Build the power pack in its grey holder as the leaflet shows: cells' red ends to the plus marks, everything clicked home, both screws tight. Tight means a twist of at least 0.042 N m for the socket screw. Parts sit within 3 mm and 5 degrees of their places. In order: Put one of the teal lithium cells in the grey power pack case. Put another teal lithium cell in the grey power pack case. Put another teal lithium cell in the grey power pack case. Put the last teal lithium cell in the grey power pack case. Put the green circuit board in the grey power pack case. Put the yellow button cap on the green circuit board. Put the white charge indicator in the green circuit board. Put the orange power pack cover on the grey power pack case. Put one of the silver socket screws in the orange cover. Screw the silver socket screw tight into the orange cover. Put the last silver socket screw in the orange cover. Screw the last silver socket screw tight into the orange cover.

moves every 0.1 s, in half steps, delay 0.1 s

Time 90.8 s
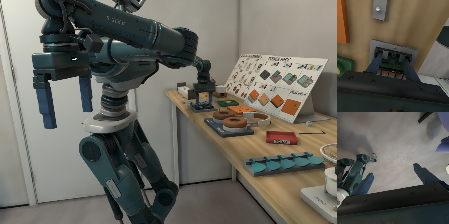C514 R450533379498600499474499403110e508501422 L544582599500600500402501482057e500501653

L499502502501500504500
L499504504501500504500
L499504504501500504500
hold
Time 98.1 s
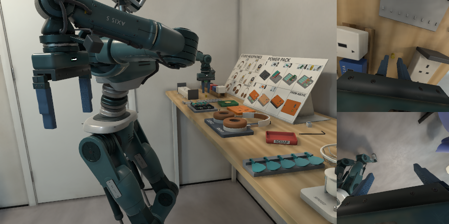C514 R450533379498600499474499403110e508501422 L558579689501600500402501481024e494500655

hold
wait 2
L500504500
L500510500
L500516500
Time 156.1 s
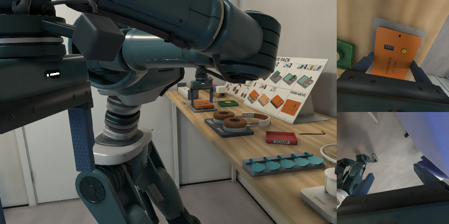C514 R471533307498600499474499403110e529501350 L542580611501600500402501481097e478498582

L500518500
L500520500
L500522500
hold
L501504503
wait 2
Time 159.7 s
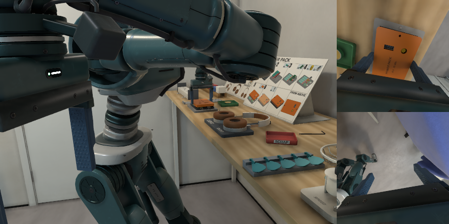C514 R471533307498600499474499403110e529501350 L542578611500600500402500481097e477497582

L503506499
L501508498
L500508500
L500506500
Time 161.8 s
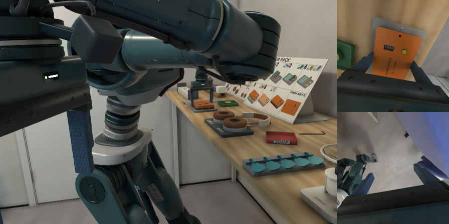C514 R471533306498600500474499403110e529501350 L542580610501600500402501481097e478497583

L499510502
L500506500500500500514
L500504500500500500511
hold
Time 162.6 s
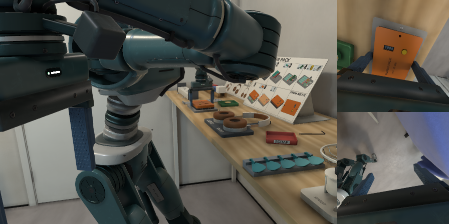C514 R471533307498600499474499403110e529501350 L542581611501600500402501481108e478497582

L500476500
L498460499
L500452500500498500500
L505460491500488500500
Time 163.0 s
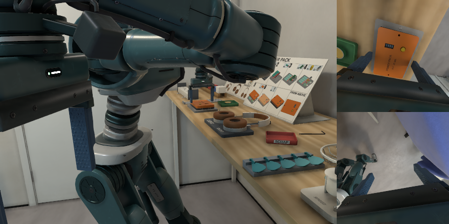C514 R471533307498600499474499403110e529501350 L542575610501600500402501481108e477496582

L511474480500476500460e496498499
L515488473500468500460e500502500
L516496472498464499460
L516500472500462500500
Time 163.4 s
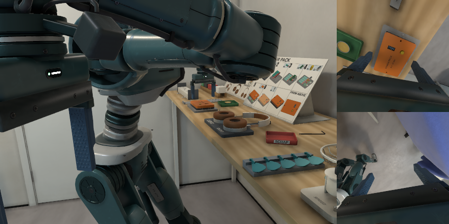C514 R471533307498600499474499403110e529501350 L545570607501600501407501464108e475495582

L516500470500462500500
L518500470500464500460
L518500470500464500460
L518500470500462500460
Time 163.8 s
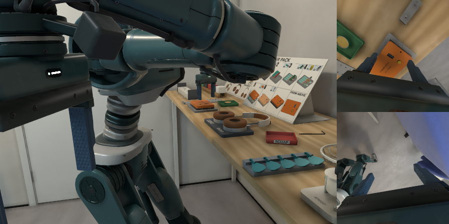C514 R471533307498600499474499403110e529501350 L548570601501600501420501440079e477494582

L516500470500462500460
L516500470498462499460e508506503
L516502472498462499462
L516502472500464500500
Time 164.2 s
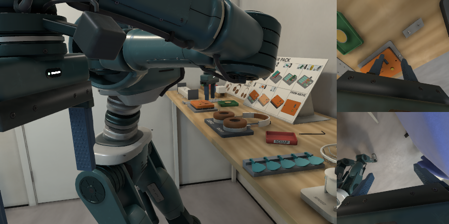C514 R471533307498600499474499403110e529501350 L551570595501600501439501421043e479494583

L516502472500464500500
L516500470500462500500
L516500470500462500500
L516500470500462500500
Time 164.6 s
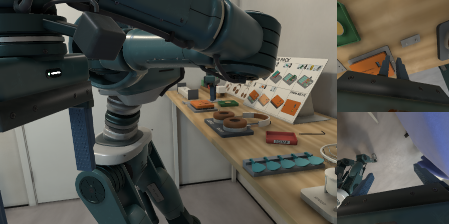C514 R471533307498600499474499403110e529501350 L554570589501600501462501407018e482494583

L516500470500462500500
L516500472500464500500e516508503
L516500472500464500500
L515500473500464500500
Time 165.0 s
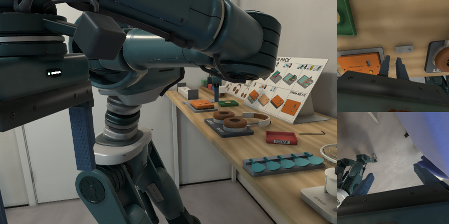C514 R471533307498600499474499403110e529501350 L557570583500600501485501401018e485494584

L513504475498466499500
L510520482498472499500
L506534489500476500500
L501536496499482502500
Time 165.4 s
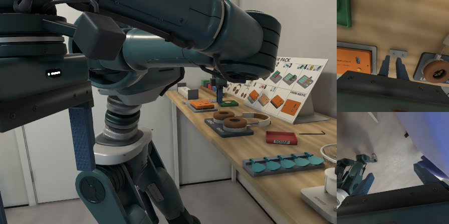C514 R471533307498600499474499403110e529501350 L560572578500600501511501401018e489495584

L500530500500488500500
L500518500
L500506500500498500500
L500500500
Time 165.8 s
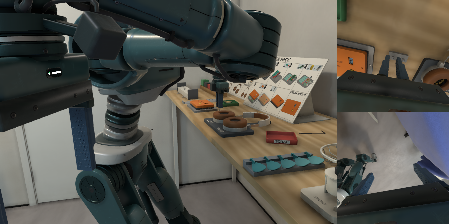C514 R471533307498600499474499403110e529501350 L560578578500600501518501402018e491495585

hold
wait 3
L500504500
L500508500
L500510500
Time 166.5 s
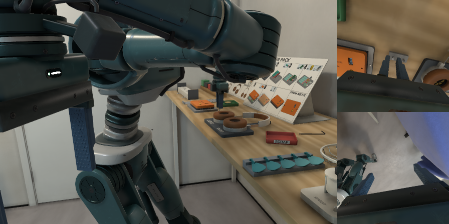C514 R471533307498600499474499403110e529501350 L560578578499600501519501402018e491495585

L500510500
L500510500
L501510498
hold
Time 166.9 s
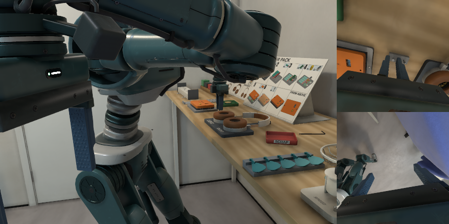C514 R471533307498600499474499403110e529501350 L560580578499600501519501402018e492495585

hold
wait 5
L497500501
hold
hold
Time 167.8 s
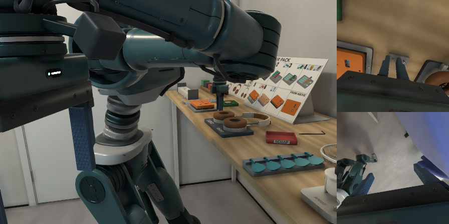C514 R471533307498600499474499403110e529501350 L560581578499600501519501402018e493495585

L500500500500500500493
hold
L500500500500500500494
L500500500500500500496
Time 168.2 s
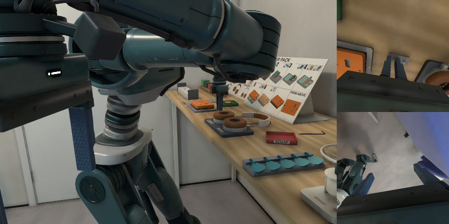C514 R471533307498600499474499403110e529501350 L560581578500600501519501402008e492495585

L500500500500500500497
hold
hold
L500500500500500500497
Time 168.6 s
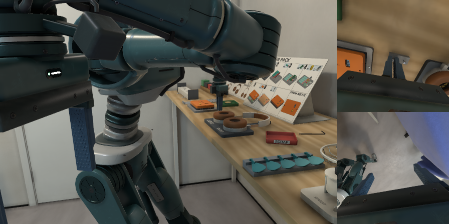C514 R471533307498600499474499403110e529501350 L560581578500600501519501402006e492495585

L500500500500500500504
hold
hold
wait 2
L500494500
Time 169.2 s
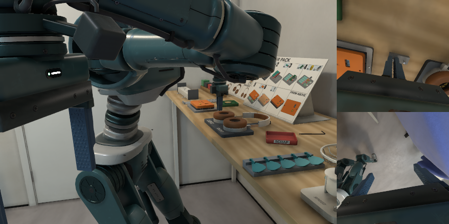C514 R471533307498600499474499403110e529501350 L560581578500600501519501402006e492495585

L500486500
L500474500e485504499
L500466500
L499458504
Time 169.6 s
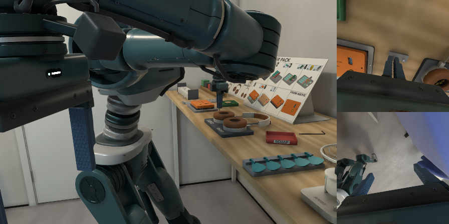C514 R471533307498600499474499403110e529501350 L560577578500600501519501402006e491495585

L494456511
L487466534
L478480554
L470492570
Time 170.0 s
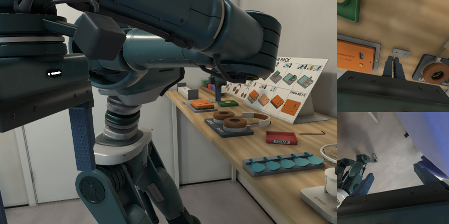C514 R471533307498600499474499403110e529501350 L558570581500600501519501402006e487494584

L465498579e470500494
L463500585e470504494
L464500583e478504495
L464500583e480504496
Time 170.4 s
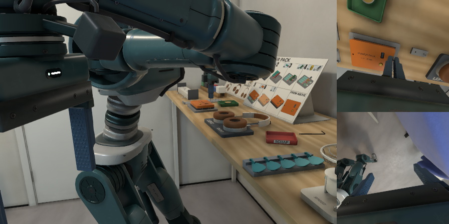C514 R471533307498600499474499403110e529501350 L551568598500600500519500402006e481494583

L465500581
L466498577
L470500570
L475500561
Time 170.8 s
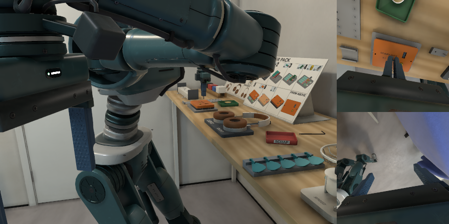C514 R471533307498600499474499403110e529501350 L543568615500600500519500402006e478495582

L478502552
L482506542
L485510533
L492514518
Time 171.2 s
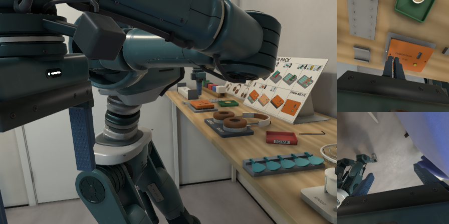C514 R471533307498600499474499403110e529501350 L539569625500600500519501402006e479496583

L498516506
hold
L503504499
hold
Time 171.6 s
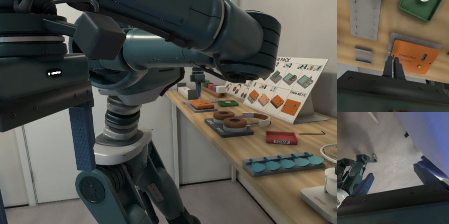C514 R471533307498600499474499403110e529501350 L538572626499600501519501402006e480497583

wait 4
L500502500
L500506500
L500508500
L500506500
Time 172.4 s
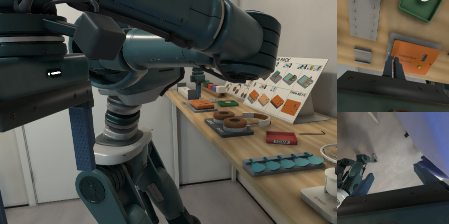C514 R471533307498600499474499403110e529501350 L538572626499600501519501402006e480497583

L500504500
hold
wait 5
L498502499
L498506499
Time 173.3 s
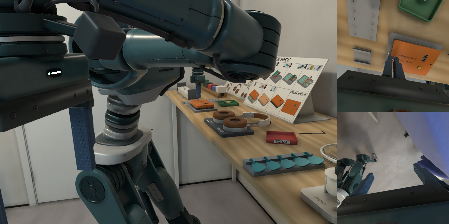C514 R471533307498600499474499403110e529501350 L538573626500600501519501402006e481497583

L498510499
L500512500
L500514500
L500512500
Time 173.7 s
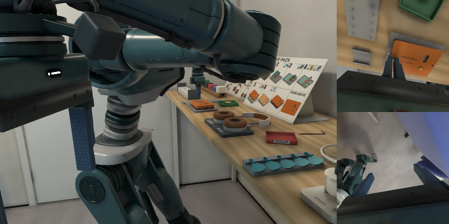C514 R471533307498600499474499403110e529501350 L538575626499600501519501402006e481497583

hold
hold
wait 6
L500502500
hold
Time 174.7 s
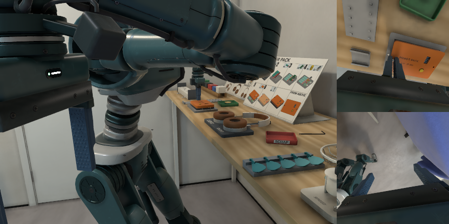C514 R471533307498600499474499403110e529501350 L538576626500600501519501402006e481498583

L500502500
L500500500
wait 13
L500502500
hold
L500504500
hold
hold
L500502500
hold
hold
L500502500500500500505
hold
hold
hold
hold
hold
L500502500500506500500
L500502500500518500500
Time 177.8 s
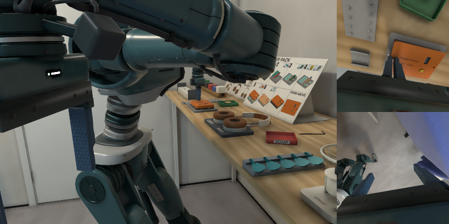C514 R471533307498600499474499403110e529501350 L538577626500600501519501402006e481498583

L500502500500528500500
L500502500500532500500
L500502500500532500500
L500502500500532500500
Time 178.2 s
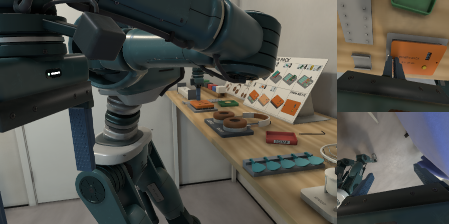C514 R471533307498600499474499403110e529501350 L538577626500600501502501400006e481498583

L500502500500534500500
L500502500500534500500
L500502500500532500500
L500500500499532502500
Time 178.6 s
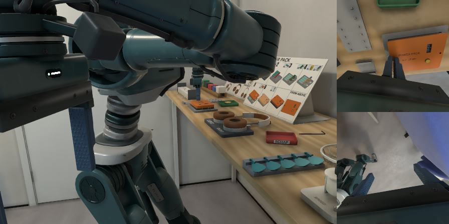C514 R471533307498600499474499403110e529501350 L538577626500600501478501402006e481498583

L500500500499532502500
L500500500500532500500
L500500500500532500500
L500500500498532499500
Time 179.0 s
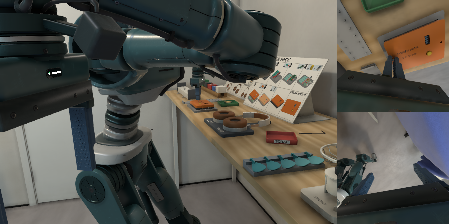C514 R471533307498600499474499403110e529501350 L539577626500600501457501410006e481498583

L500500500500532500500
L500500500500532500500
L500500500500532500500
L500500500500532500500
